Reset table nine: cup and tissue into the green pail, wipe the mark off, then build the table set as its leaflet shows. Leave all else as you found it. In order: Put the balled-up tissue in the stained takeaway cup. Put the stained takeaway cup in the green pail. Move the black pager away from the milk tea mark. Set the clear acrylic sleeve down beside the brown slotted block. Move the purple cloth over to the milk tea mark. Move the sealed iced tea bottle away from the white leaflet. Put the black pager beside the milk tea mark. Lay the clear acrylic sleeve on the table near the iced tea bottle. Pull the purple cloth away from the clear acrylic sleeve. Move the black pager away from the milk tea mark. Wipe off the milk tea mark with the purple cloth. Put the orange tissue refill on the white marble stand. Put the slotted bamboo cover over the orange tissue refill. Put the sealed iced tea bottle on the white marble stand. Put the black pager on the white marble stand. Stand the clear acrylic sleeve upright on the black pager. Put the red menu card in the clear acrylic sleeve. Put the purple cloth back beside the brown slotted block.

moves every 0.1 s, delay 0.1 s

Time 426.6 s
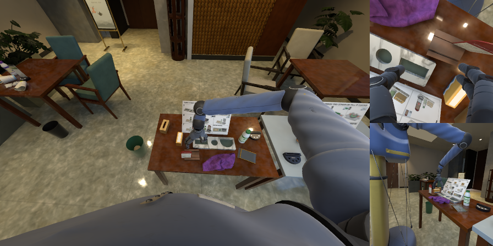C554 R520716364501600500408500462128t500424677i515574678m485575678e621592349

R466500518500469500500e466492518
R466500518500469500500e465491517
R466500518500469500500e465492515
R467500518500469501500e466492513
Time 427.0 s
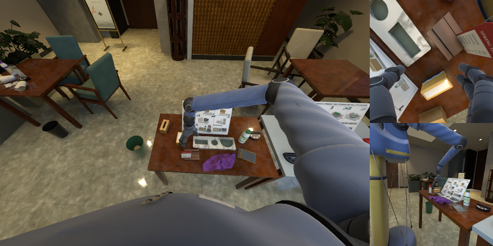C554 R506717372501600499436500423128t500424677i515574678m485575678e605589357

R467500518501469501500
R469500516501471500500
R472501514501474500500
R480504510500482500500
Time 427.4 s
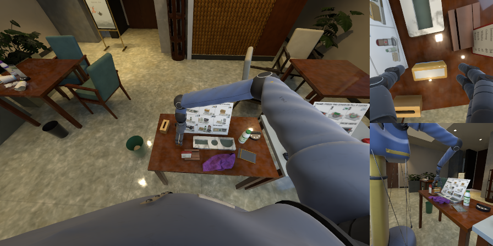C554 R494718379501600500471500404128t500424677i515574678m485575678e589585362

R490507505500491500500
R496505501501496501500
R499501499501499501500
hold
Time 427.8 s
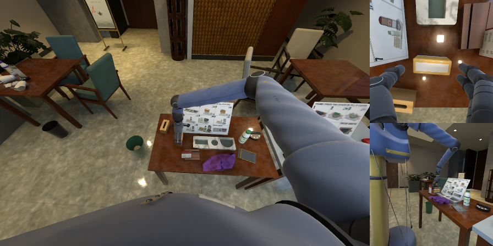C554 R489720382500600500490500400128t500424677i515574678m485575678e583585364

hold
R498509499
R498519498
R499522498
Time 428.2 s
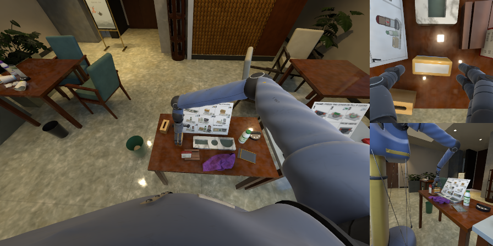C554 R489722382500600500490500401128t500424677i515574678m485575678e583586364

R500517498
R500509499
hold
R499499499
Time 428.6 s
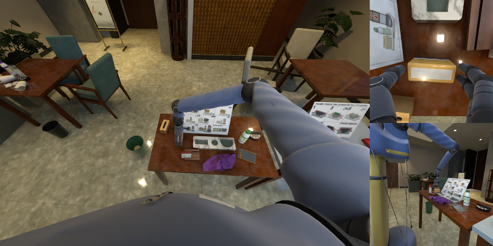C554 R489730382500600500489500401128t500424677i515574678m485575678e581591362

hold
Rt500504500i500496500m500497500
Ri500495500m500496500
Rt500504500m500496500
Rt500503500i500495500m500496500
Ri500495500m500496500
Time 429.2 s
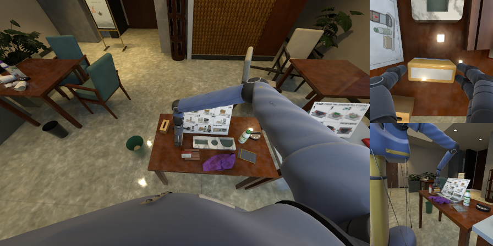C554 R489730382500600500489500401120t500428677i515570678m485571678e581591362

Rt500502500i500495500m500496500
Rt500503500i500495500m500496500
Rt500503500i500495500m500496500
Rt500503500i500495500m500495500
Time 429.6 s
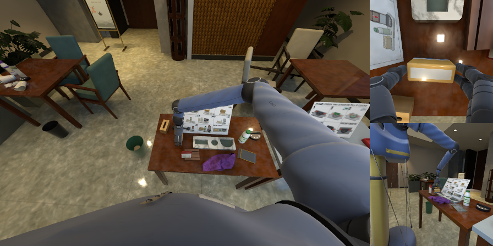C554 R489730382500600500489500401111t500431677i515564678m485566678e581591362

Rt500503500i500495500m500495500
Rt500499500i500500501m500495500
Rm500500499
Rt500510500i500493500m500494500
Rt500521500i500484499m500487500
Rt500528499i500479499m500481500
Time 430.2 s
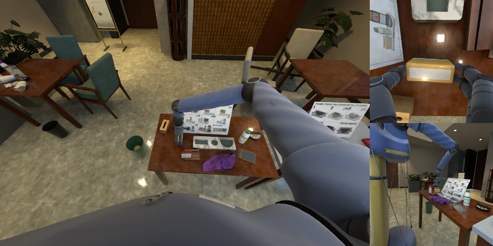C554 R489730382500600500489500401107t500432677i515562679m485562678e581591362

R499497499m500481500
R499487499t500528499i500477499m500479500
R502477499500502500500e504486504
R512475498500511500500
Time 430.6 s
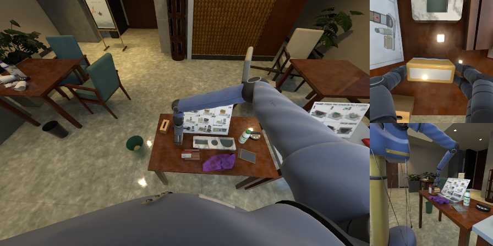C554 R489728382500600500489500401104t500435676i515561678m485561678e582590362

R523478496500521500500
R531481496500528500500
R534484496500532500500
R535489496499533500500
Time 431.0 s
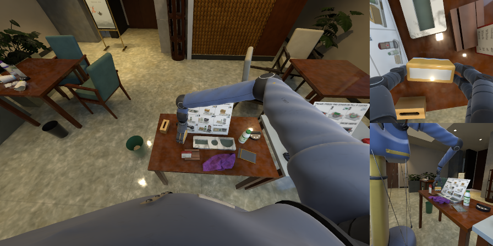C554 R496719381500600501468500405104t500434676i515561678m485561678e594586361

R535493496499532499500e534501488
R534497495499532499500
R535501495500533499500
R536507495500532500500
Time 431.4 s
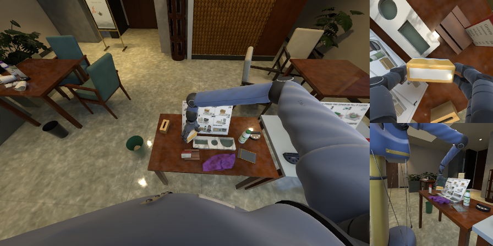C554 R513715380500600500422500437104t500434676i515561678m485561678e610587355

R535510496500532500500
R533512495500530500500
R529510496500527499500e523509484
R522508496500520499500e517506488
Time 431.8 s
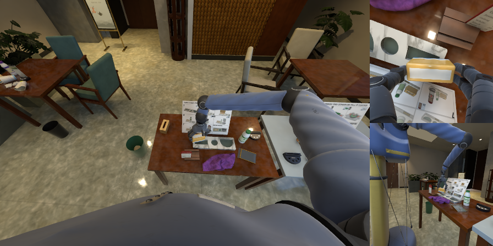C554 R527718378499600500403499476104t500434676i515561678m485561678e624593347

R514505498500514500500e513503491
R506502498500507500500e507503494
Re503502497
R499499499
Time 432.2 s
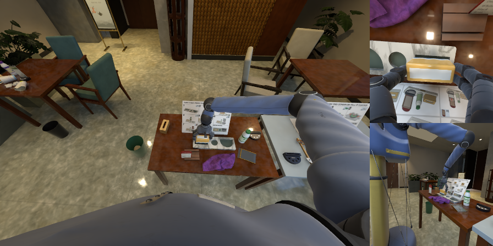C554 R536722377500600500400500504104t500434676i515561678m485561678e629595343

hold
R499499499
R496501497502501499500
R494504496503501499500
R495506496502500499500
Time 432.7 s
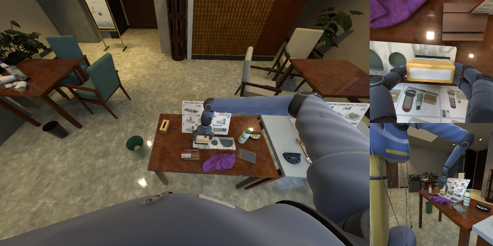C554 R536723377500600501400500505104t500434676i515561678m485561678e629595343

R498508498
R499508499
R499508499
hold
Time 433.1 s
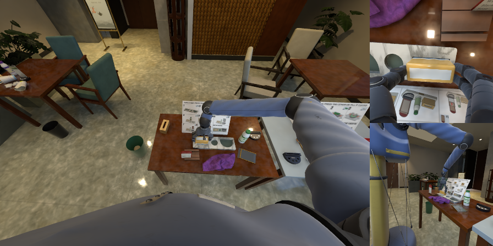C554 R535727376501600502400501505104t500434676i515561678m485561678e628598343

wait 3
Rt500514500i500489500m500490500
R499498499t500501500i500500501m500500501
Rt500499500i500501500m500501500
Rt500498500i500503500m500503500
Rt500497500i500503500m500503500
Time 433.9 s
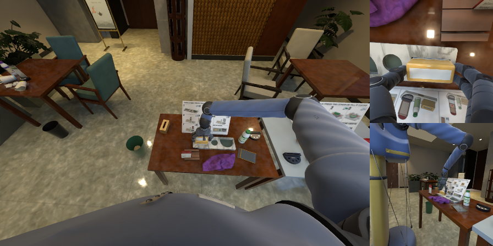C554 R535728376501600502400501505106t500433676i515562678m485562678e628599342

Rt500493500i500508500m500508500
Rt500490500i500511500m500511500
Rt500494500
hold
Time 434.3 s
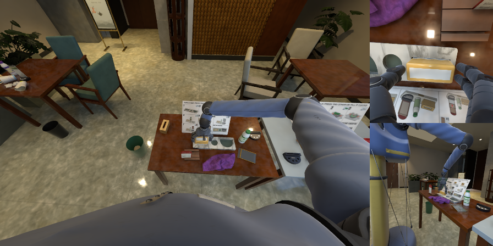C554 R535728376501600502400501505121t500426676i515570679m485570678e628599342

hold
hold
R499488499t500495500i500506500m500506500
R499476499
R495467500500499500500e503481506
